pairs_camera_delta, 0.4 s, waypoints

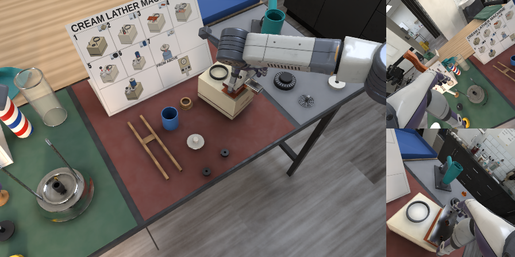R 146 -149 871, -3 54 84, 67 -61 42, 96, tips 15 -8 124, 21 104 125, 4 102 125, -12 96 121, -28 96 107. L -310 38 434, 0 54 84, 54 71 -46, 96, tips 15 12 123, 21 -106 124, 4 -106 125, -13 -107 122, -28 -104 102. Camera 794, 0 -54 -84

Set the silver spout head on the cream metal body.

R: position x=+0 y=+3 z=+4 grip=-15 thumb thumb_x=+0 thumb_y=+38 thumb_z=+2 index index_x=-1 index_y=-22 index_z=+4 middle middle_x=+0 middle_y=-16 middle_z=+0 ring ring_x=+0 ring_y=+0 ring_z=+0 | L: position x=+0 y=+0 z=+0
